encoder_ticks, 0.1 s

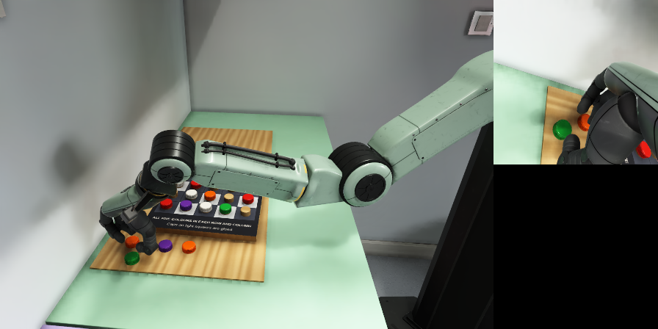R joints 21 48 60 -23 -79 38, 776 -329 42, -1 1 -100, 50 -87 -1, 22, tips 22 28 129, 23 84 130, 8 52 89, -13 49 79. Torso joints 539. Base. Camera 850 240 527, -46 -75 -48, -85 52 1
2284,2589,2730,1789,1151,2482,22,22,28,129,23,84,130,8,52,89,-13,49,79,539,0,0,2048

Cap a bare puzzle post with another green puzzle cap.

2277,2594,2692,1764,1168,2536,22,22,28,128,22,84,130,8,52,89,-13,49,79,539,0,0,2048
